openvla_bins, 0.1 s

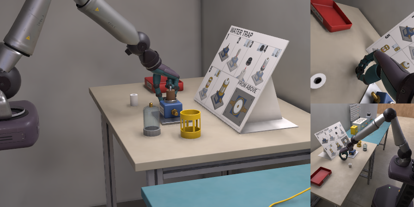R 36 -21 1828, 3 97 26, 81 -18 55, 19, tips 15 29 124, 23 63 126, 6 63 125, -10 43 56, -22 42 51. Base. Camera 494, -3 -96 -26

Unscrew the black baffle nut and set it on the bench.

128 129 128 128 128 128 10 128 128 128 128 128 128 128 128 128 128 128 128 128 128 128 128 128 128
